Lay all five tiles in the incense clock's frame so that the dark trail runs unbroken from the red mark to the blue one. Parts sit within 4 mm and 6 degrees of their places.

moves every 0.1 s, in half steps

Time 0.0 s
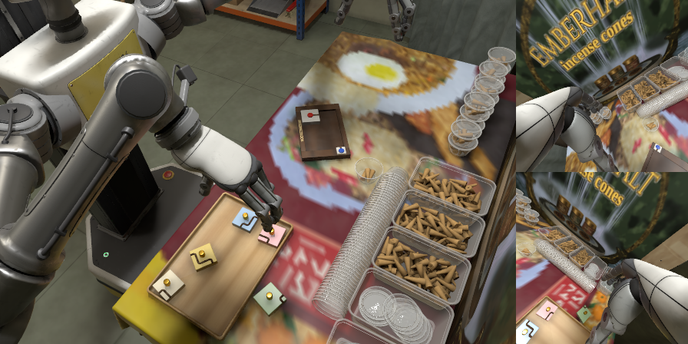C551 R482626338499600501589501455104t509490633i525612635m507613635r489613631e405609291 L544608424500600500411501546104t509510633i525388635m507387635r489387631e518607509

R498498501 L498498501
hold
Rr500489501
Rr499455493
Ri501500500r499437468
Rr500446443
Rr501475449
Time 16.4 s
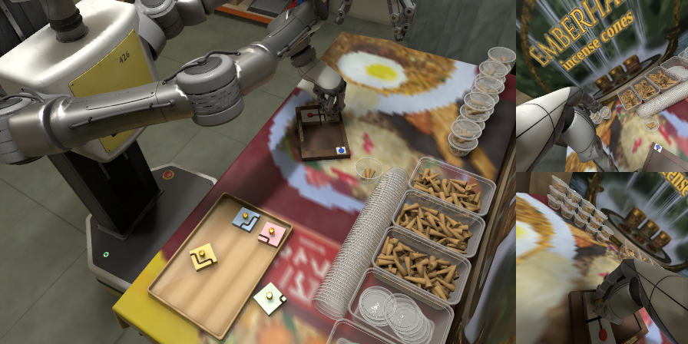C551 R532678443503600497579496438003t517540634i526559635m507559635r489547560e469609386 L544608424500600500411501546104t509510633i525388635m507387635r489387631e518607509

Rt500510497
Rt500510497
Rt500510497e503514501
Rt500510497e505530496
Rt500510497e505532496
R497498499498498505500t500510497
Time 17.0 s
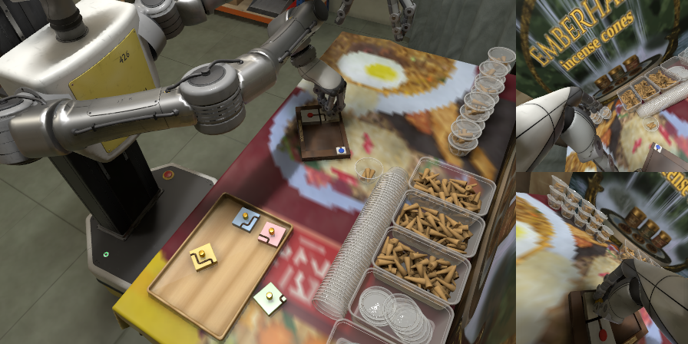C551 R532678443503600497579496439003t517540634i526559635m507559635r489547560e469613385 L544608424500600500411501546104t509510633i525388635m507387635r489387631e518607509

R496498502497498508500t500510497
R496498502496498510500t500510497
R498498501496498510500t500509497
R498500501t500509497
R497504499t500509497
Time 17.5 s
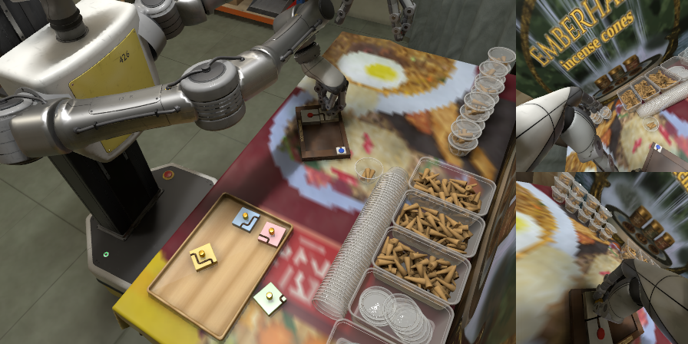C551 R532678443495600494580500440003t517540634i526560636m507559635r489547560e469614388 L544608424500600500411501546104t509510633i525388635m507387635r489387631e518607509

R497498499t500510497i499494499m500495498
Rt500511497
Rt500511497i499494498
Rt500510496m499494497
Rt500510496
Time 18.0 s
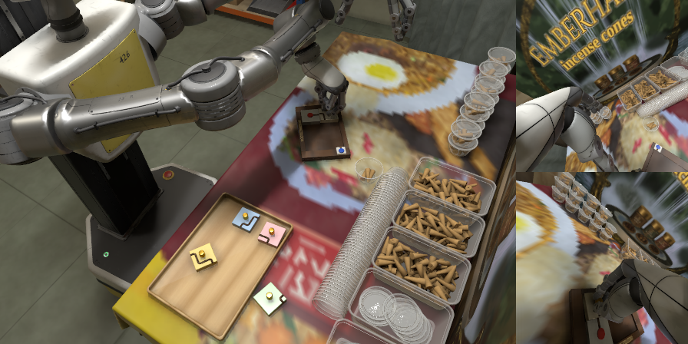C551 R532678443495600494580500440002t517541634i527559636m507559635r489547560e469614388 L544608424500600500411500546104t509510633i525388635m507387635r489387631e518607509

R497496499t500510497
Rt501511497i498494498m500495498
R497498499500502500500
Re499496507
R496500500499502498500
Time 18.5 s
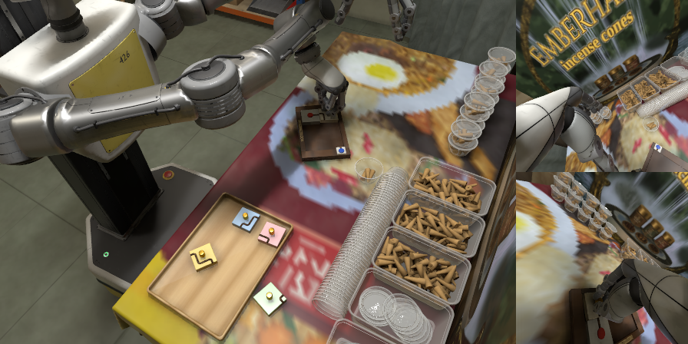C551 R532678443495600494579500439002t517541634i526559636m506559635r489547560e469613389 L544608424500600500411500546104t509510633i525388635m507387635r489387631e518607509

hold
R496500500501502497500
R497502499
R498502501500500500500
hold
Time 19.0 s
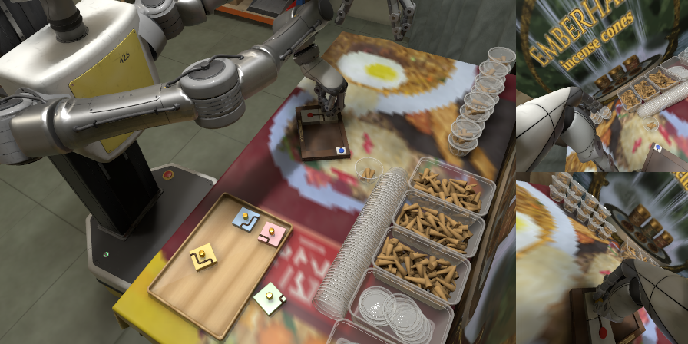C551 R532679443496600494579499438002t517541634i526559636m506559635r489547560e469613389 L544608424500600500411501546104t509510633i525388635m507387635r489387631e518607509

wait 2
Rt500505499i499497499m500497499
Rt500501500i500499500m500499500
Rt500499500i500501500m500501500
hold
Rt500499500i500501500m500501500
Ri500502500m500502500
Rt499495500i500506500m500506500r500500501
Rt499492499i499511499m500511499r500498505
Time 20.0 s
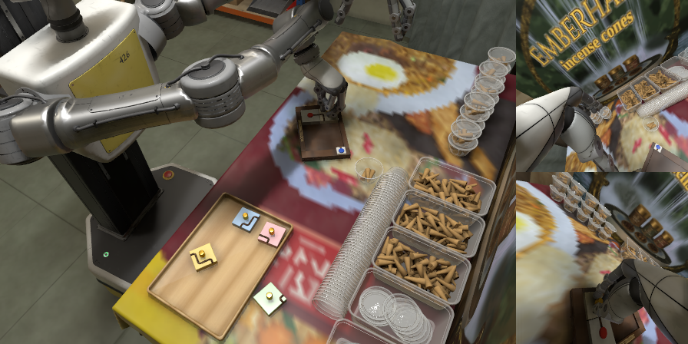C551 R532679443496600494579499438007t517539635i527562636m506561635r489547560e469613389 L544608424500600500411501546104t509510633i525388635m507387635r489387631e518607509

Rt499491499i499510499m500512499
Rt499495500i499506500m500507500r500499506
Rr500499506
Rr500499505
R497496499i500499500m500499500
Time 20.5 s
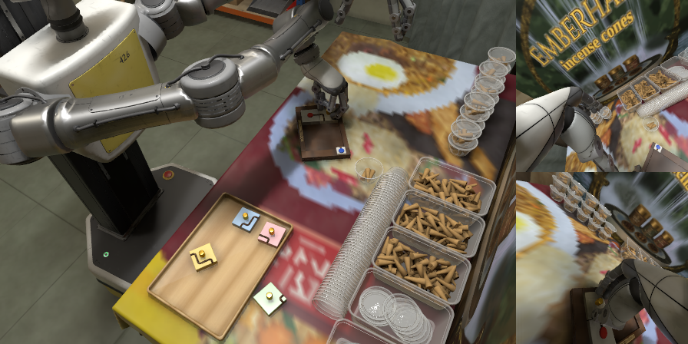C551 R532679444496600494579499438027t515530634i525572636m506573635r489544570e469613389 L544608424500600500411501546104t509510633i525388635m507387635r489387631e518607509

R497492499r500499502e499488507
R497486499
R499478498
R497476499
R497474499
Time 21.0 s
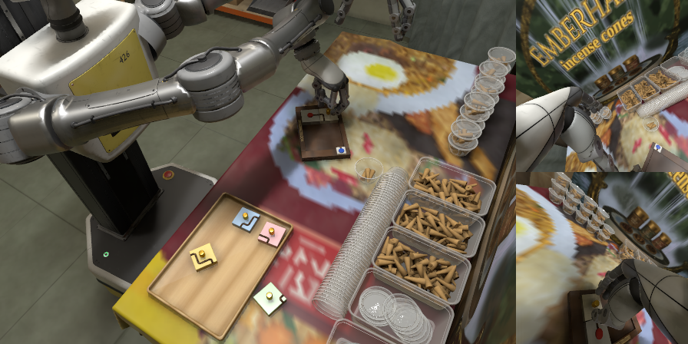C551 R532675443496600494579499438026t515530634i526572636m506572635r489543571e469609389 L544608424500600500411501546104t509510633i525388635m507387635r489387631e518607509

R497478499
R497482499
R497488499
hold
hold
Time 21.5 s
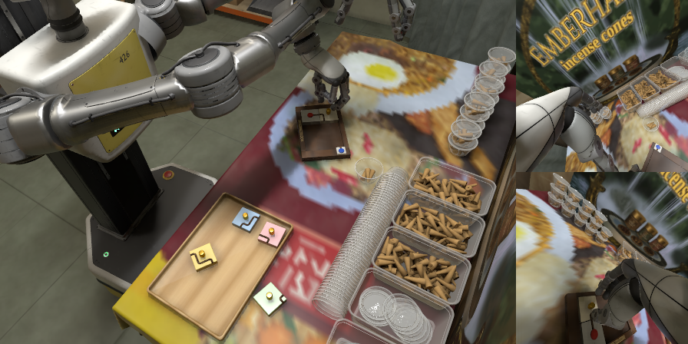C551 R532672443496600494579499438026t515530634i526572636m506572635r489543571e468607389 L544608424500600500411500546104t509510633i525388635m507387635r489387631e518607509

hold
R496494495t500498500i500502500m500502501
R494492492e498488496
R493490483m500502500e495476489
R491488473
R487488464500504500500
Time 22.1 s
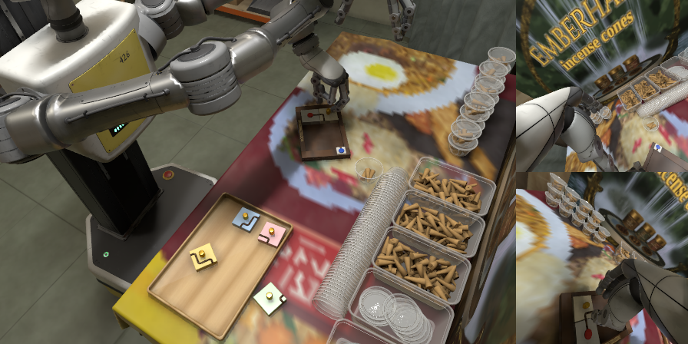C551 R531670440497600494579499438030t515528634i526573636m506574635r489543571e468603386 L544608424500600499411501546104t509510633i525388635m507387635r489387631e518607509

R483488455502508499500
R480488448502512499500
R477488442500516500500
R477488436499522498500
R475490430499526498500
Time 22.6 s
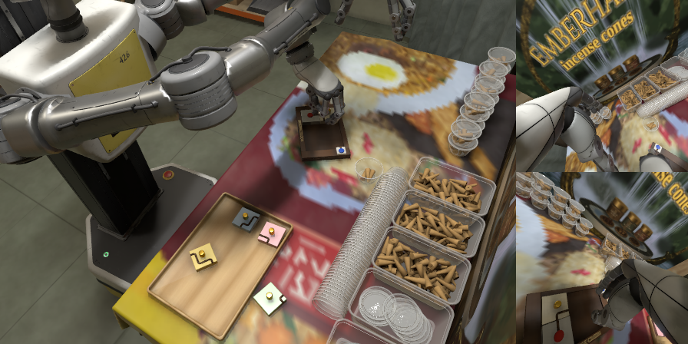C551 R527667428497600495572499430030t515528634i526573636m506574635r489543571e467599373 L544608424500600499411501546104t509510633i525388635m507387635r489387631e518607509

R474492424500530500500
R474492418500532500500e489482455
R473494416500534500500e485476454
R470496415499534498500e483474455
R470498410499534498500e480474454
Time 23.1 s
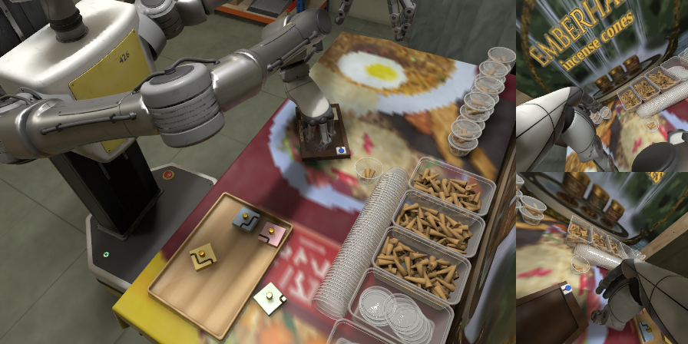C551 R519666404499600497546498411030t515528634i526573636m506574635r489543571e463593359 L544608424500600499411501546104t509510633i525388635m507387635r489387631e518607509

R469496407500534500500e478480449
R467496403500534500500e474476450
R467496401500534500500e474478448
R467496401500534500500
R467496401500534500500
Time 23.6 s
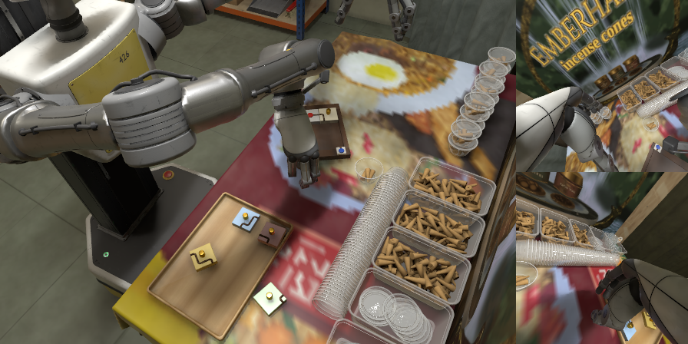C551 R511666381499600498520498402030t515528634i526573636m506574635r489543571e455587343 L544608424500600499411501546104t509510633i525388635m507387635r489387631e518607509

R467498403500534500500e469492448
R468498405500534500500e467482458
R471498408500534500500e469490457
R472502410500534500500
R471506412500534500500
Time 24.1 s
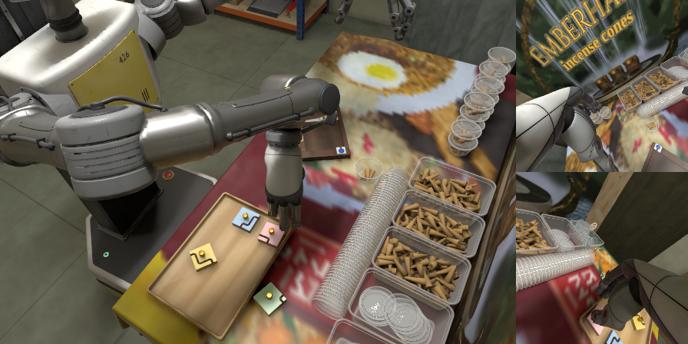C551 R502666354500600499485499401030t515528634i526573636m506574635r489543571e445585329 L544608424500600499411501546104t509510633i525388635m507387635r489387631e518607509

R471506417500534500500
R471506423500534500500
R474506429500534500500
R476508434500534500500
R477510440500532500500e486506482
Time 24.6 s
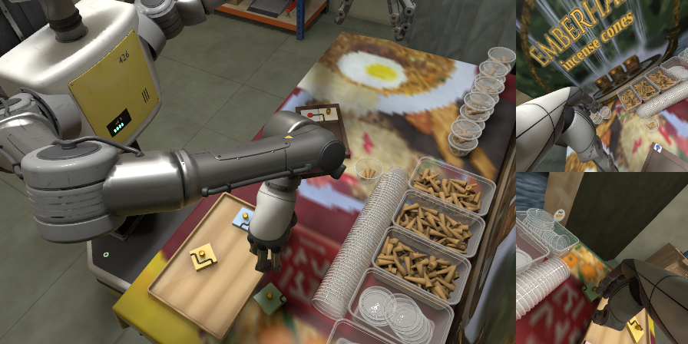C551 R495668334500600500454500411030t515528634i526573636m506574635r489543571e437588318 L544608424500600499411501546104t509510633i525388635m507387635r489387631e518607509

R482510447500528500500e488494492
R486508456500526500500e492500492
R487510464500522500500
R488512472500516500500
R490510482500512500500
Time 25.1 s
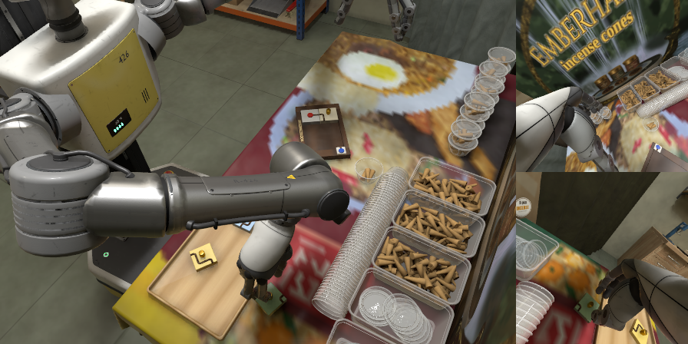C551 R491671323500600500436500423030t515528634i526573636m506574635r489543571e434589315 L544608424500600500411501546104t509510633i525388635m507387635r489387631e518607510

R493506490
R496502495499502498500
R497500499
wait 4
R498500501
hold
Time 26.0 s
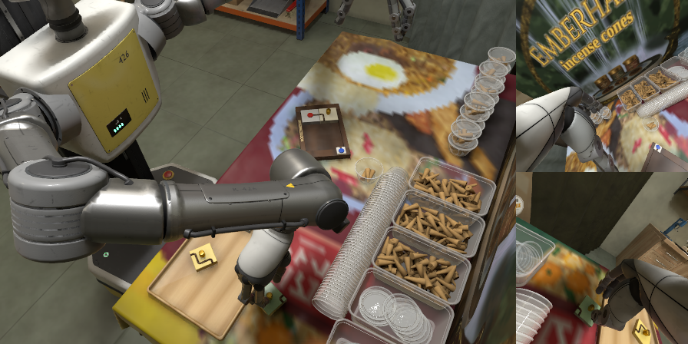C551 R490673321501600500433500426030t515528634i526573636m506574635r489543571e434589314 L544608424500600500411501546104t509510633i525388635m507387635r489387631e518607509

hold
R498498501
hold
Rt500501500i500499500m500499500
R498502501
R496506502
R496512500
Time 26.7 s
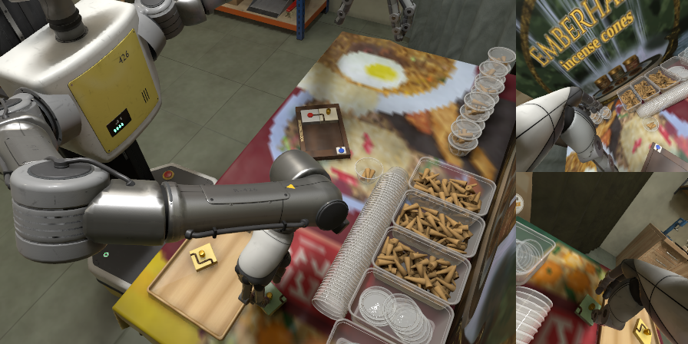C551 R490674321501600500433500426028t515529634i526573636m506573635r489543571e434590314 L544608424500600500411501546104t509510633i525388635m507387635r489387631e518607509

R497516499
R498518501
R498520501
R498522501
R497520499
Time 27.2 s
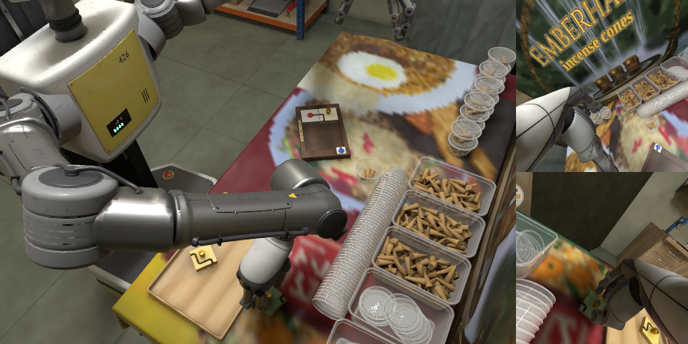C551 R490679321501600500433500426028t515529634i526573636m506573635r489543571e435593314 L544608424500600500411501546104t509510633i525388635m507387635r489387631e518607509

R497514499
R497508499
hold
R498500501
Rt500502500i500498500m500499500
Rt500503499
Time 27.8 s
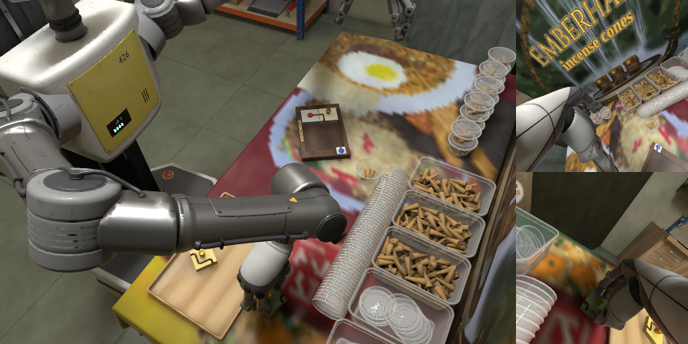C551 R490682321501600500433500426026t515530634i526572636m506573635r489543571e436594314 L544608424500600500411501546104t509510633i525388635m507387635r489387631e518607509

Rt501508498i500496499m500497499r500500498
Rt500503500i500497500m500498500r499500500
Rt500502501i500495500m500496500r500500501
Rt500501501i500496500m500496501r500500501
Rt501503500i500494500m500496500
